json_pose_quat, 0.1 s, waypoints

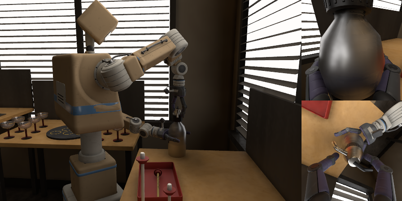R 444 -105 1012, 0 1 -100, 13 99 1, 65, tips 0 -41 146, 0 40 146. L 458 -131 888, 47 -88 1, -88 -47 0, 126, tips 0 74 144, 0 -71 145. Base. Camera -296 -1034 1286, 51 84 -17, 85 -52 -1
{"right": {"position": [0.444, -0.105, 1.012], "rotation": [0.000, -0.064, -0.998, -0.003], "gripper": 0.065, "thumb": [0.000, -0.041, 0.146], "index": [0.000, 0.040, 0.146]}, "left": {"position": [0.458, -0.131, 0.888], "rotation": [0.365, 0.603, -0.365, 0.608], "gripper": 0.126, "thumb": [0.000, 0.074, 0.144], "index": [0.000, -0.071, 0.145]}, "base": [0.000, 0.000, 0.000]}

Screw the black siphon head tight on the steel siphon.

{"right": {"position": [0.443, -0.105, 1.060], "rotation": [0.000, -0.019, -1.000, -0.003], "index": [0.000, 0.041, 0.146]}, "left": {"position": [0.455, -0.127, 0.889], "rotation": [0.365, 0.604, -0.366, 0.607], "thumb": [0.000, 0.072, 0.147], "index": [0.000, -0.069, 0.145]}, "base": [0.000, 0.000, 0.001]}
